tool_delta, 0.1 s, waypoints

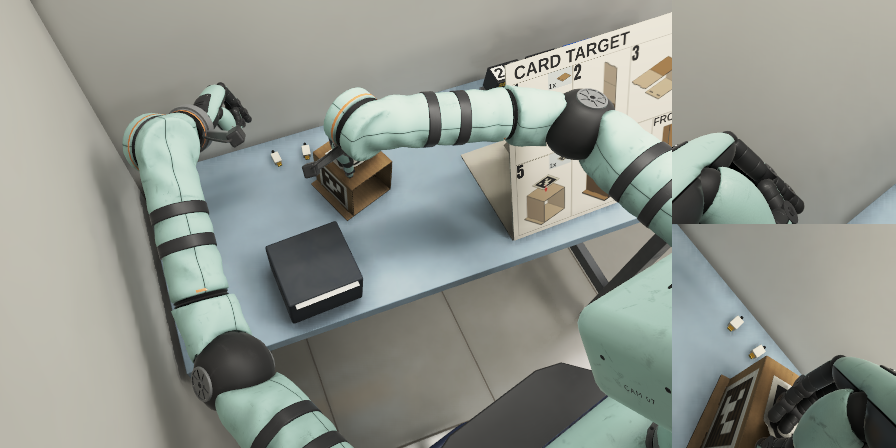R 0 769 544, 13 99 -10, -29 14 95, 14, tips 13 26 105, 17 52 105, 4 53 105. L -154 693 580, 46 84 28, 19 22 -96, 0, tips 18 -37 67, 14 -40 105, 5 -37 63. Base. Camera 872, -2 87 49, 100 2 0

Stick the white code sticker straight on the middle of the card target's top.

R500496503500500500512t499491500i501509501m500508500 L500500500t500500500i500499500m500500500 B500500500
